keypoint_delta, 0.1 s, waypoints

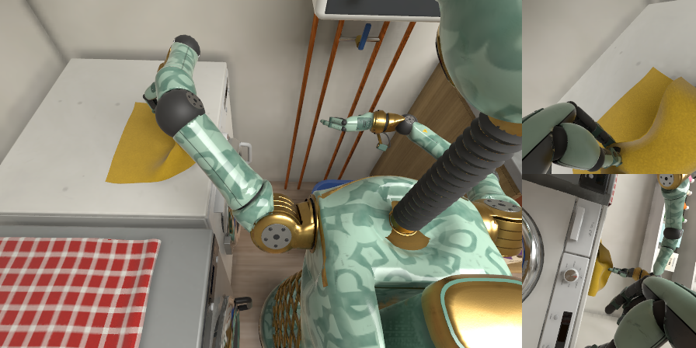R 215 580 581, -63 42 65, -77 -38 -51, 28, tips 13 11 104, 13 68 106, 5 37 62. L -232 503 522, 6 100 0, 100 -6 6, 0, tips 9 -36 105, 13 -46 106, 5 -38 53. Camera 1439, 2 83 56, 100 -2 0

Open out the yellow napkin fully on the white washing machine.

R500500500503502502496498498t500500500i500501500m500500499 L464499497474503500474498500t505484495i503518493m500500500
